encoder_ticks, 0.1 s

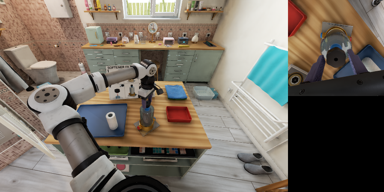R joints -47 107 86 107 73 88 -112, 706 -73 219, 0 0 -100, -78 63 0, 54. Torso joints 616. Base. Head -6 40. Camera 254 -8 657, 76 -8 -64, -10 -100 0
1517,3260,3030,3269,2879,3053,776,54,616,0,0,2048,1983,2503

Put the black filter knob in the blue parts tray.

1520,3221,3007,3270,2908,3088,1078,54,619,0,0,2048,1981,2503
